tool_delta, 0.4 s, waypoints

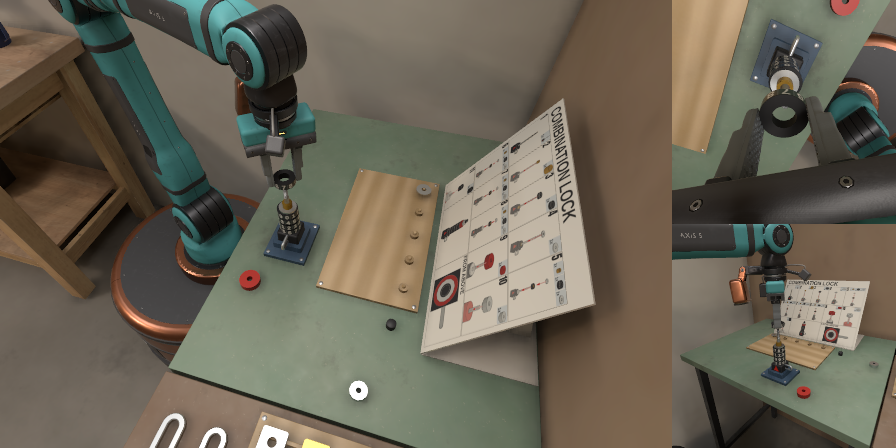R -90 463 486, 0 100 0, -94 0 -34, 37. Camera 655, 0 78 63, 100 0 0

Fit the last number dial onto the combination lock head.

R500501510500500500493
